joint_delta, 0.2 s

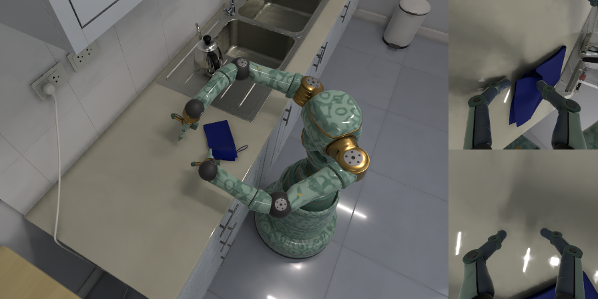R joints 114 36 -107 77 -96 76 -18, 562 -201 884, 34 -15 -93, -50 -87 -4, 39, tips 0 -25 97, 0 25 97. L joints 86 15 -68 66 -70 77 -60, 479 -71 873, -20 -70 -69, -19 -66 73, 30, tips 0 21 96, 0 -20 97. Torso joints 243. Camera 602 538 1869, -15 -53 -84, -96 28 0

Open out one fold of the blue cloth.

R500500500500500500500499t500500500i500500500 L501487496497495491509501t500500500i500499500
